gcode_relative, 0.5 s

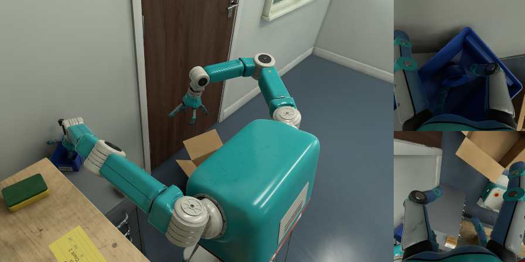R 505 -206 745, 14 11 -98, -87 49 -6, 77, tips 0 -45 123, 96 0 108, 0 45 123, -89 0 114. L 776 231 652, 46 -5 -89, 59 -73 34, 49, tips 0 27 122, 96 0 108, 0 -35 127, -96 0 108. Camera -133 567 1545, 45 -60 -66, -76 -65 7

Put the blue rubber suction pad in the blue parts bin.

T1 G91 G1 X0.0 Y0.0 Z0.0 A0.0 B0.0 C0.0 S78.2
T2 G91 G1 X-0.4 Y0.2 Z1.5 A0.0 B0.0 C0.0 S46.6
T2 M100 (thumb) 0.0 -0.9 0.0
T2 M100 (middle) 0.0 5.0 0.2
